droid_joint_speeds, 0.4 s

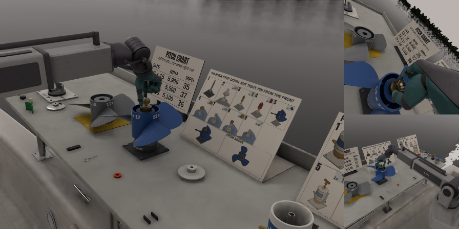R joints 21 93 159 22 -64 -41, 745 -192 1020, -1 -1 -100, 97 25 -2, 9, tips 19 26 121, 23 69 123, 7 31 73, -8 28 67, -17 31 57. Torso joints 694. Base. Camera -207 -883 1470, 79 48 -39, 53 -85 4

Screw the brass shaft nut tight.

[0.09, -0.01, 0.181, 0.48, -0.98, -1.62, 0.86, -0.005, -0.005, 0.003, -0.012, 0.004, 0.001, 0.000, 0.007, 0.022, 0.000, 0.001, 0.010, -0.001, -0.001, 0.012, 0.000, 0.000, 0.000, 0.000]
